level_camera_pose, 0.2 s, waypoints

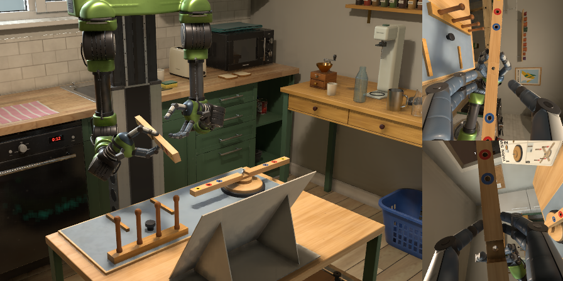R -183 582 1619, 97 -22 -14, 23 97 7, 23, tips 0 -21 144, 12 20 146, -12 20 146. L -140 565 1718, -61 22 -76, -28 -96 -5, 53, tips 0 36 145, 12 -35 147, -12 -34 146. Base. Camera 847, 0 34 94, 100 0 0
R454646655597478486523597507023t500500500i500500500m500500500 L465641680439522424472404495053t500500500i500500500m500500500 B500500500

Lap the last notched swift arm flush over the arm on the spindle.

R454645655597478486523597507008t500527489i500474489m500474488 L461642678439522424473404494054i500499500
